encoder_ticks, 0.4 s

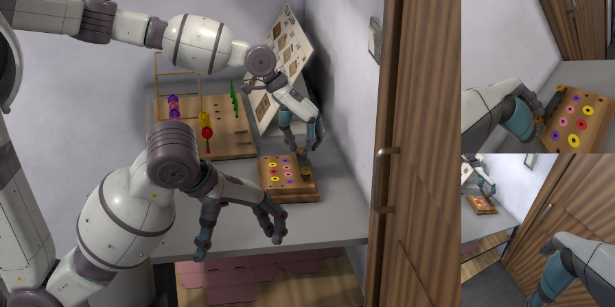R joints 16 1 38 141 21 -114 -24, 418 -406 257, 0 0 -100, 100 0 0, 119, tips 21 -13 152, 30 130 154, 6 130 155. L joints 75 30 -82 60 90 -41 -29, 850 123 81, 1 0 -100, -64 77 -1, 13, tips 21 -41 152, 34 -74 154, 8 -75 154. Torso joints 553. Base. Camera -42 -1424 1068, 36 80 -49, 90 -42 -3
2235,2061,2482,3647,2291,748,1770,119,21,-13,152,30,130,154,6,130,155,2900,2385,1119,2735,3074,1584,1719,13,21,-41,152,34,-74,154,8,-75,154,553,0,0,2048

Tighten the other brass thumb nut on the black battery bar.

2234,2061,2482,3646,2290,748,1770,119,21,-13,152,30,130,154,6,130,155,2899,2282,1216,2509,3243,1349,1207,0,23,-59,146,32,-62,150,8,-65,150,554,0,0,2048
